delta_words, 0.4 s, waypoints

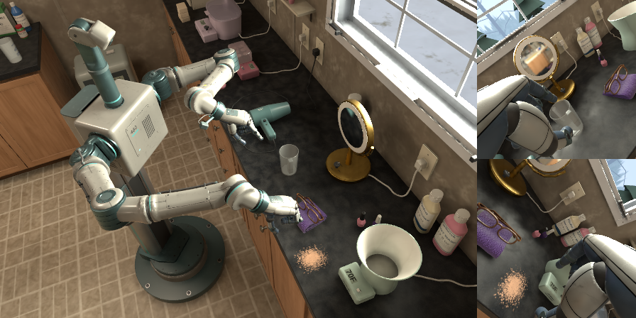R 45 944 561, 20 95 -26, 93 -10 36, 39, tips 15 8 122, 15 87 123, 6 36 87, -8 32 78, -19 32 70. L -70 921 895, 22 97 -13, -98 22 -2, 18, tips 20 -34 122, 21 -98 121, 6 -36 87, -8 -31 78, -19 -32 71. Camera 1135, -8 75 66, 99 11 0

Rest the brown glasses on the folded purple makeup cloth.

done
